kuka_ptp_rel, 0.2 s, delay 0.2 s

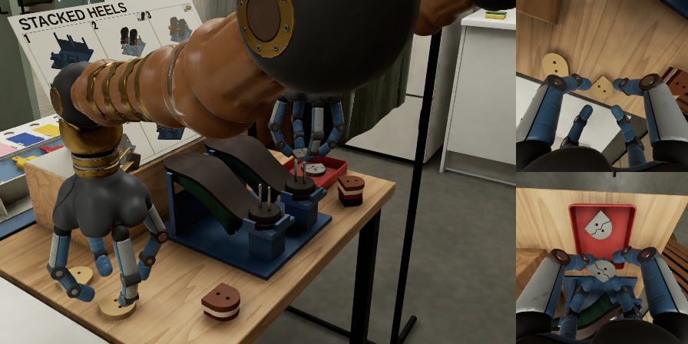R joints 12 2 20 79 7 -85 -164, 479 -435 86, 0 15 -99, -67 74 11, 47, tips 0 -31 178, 39 0 178, 0 35 179, -35 0 178. L joints -23 9 4 67 -1 -75 84, 550 72 54, 0 1 -100, -44 -90 -1, 62, tips 0 41 179, 41 0 179, 0 -41 179, -41 0 179. Torso joints 802. Camera 59 504 529, 45 -78 -44, -87 -49 -1

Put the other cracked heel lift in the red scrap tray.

R: PTP_REL {A1 0.27, A2 0.79, A3 0.11, A4 -2.69, A5 -0.26, A6 1.90, A7 -0.50}
R: GRIP(31.6)
